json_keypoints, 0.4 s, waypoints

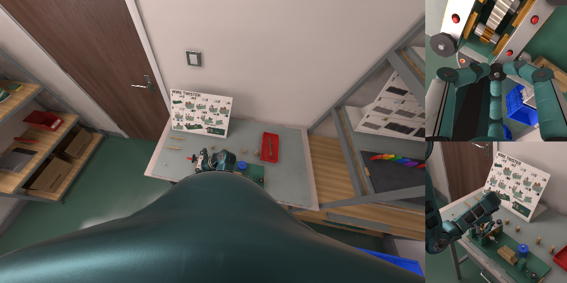R 344 32 123, -1 0 -100, -9 -100 0, 21, tips 0 -19 151, 18 10 152, -16 9 151. Base. Camera 95 6 919, 50 3 -87, 7 -100 0
{"arm": {"points": [344.6, 32.1, 242.9, 345.8, 53.0, 123.0, 342.1, 11.7, 122.9], "thumb": [0.0, -18.6, 151.2], "index": [17.6, 10.2, 151.9], "middle": [-15.7, 9.0, 151.0]}, "base": [0.0, 0.0, 0.000]}

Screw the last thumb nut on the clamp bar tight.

{"arm": {"points": [345.6, 30.3, 243.9, 362.3, 47.6, 123.8, 328.2, 12.9, 123.9], "thumb": [0.0, 13.9, 129.7], "index": [-23.3, -14.3, 114.4], "middle": [22.4, -13.0, 117.0]}}
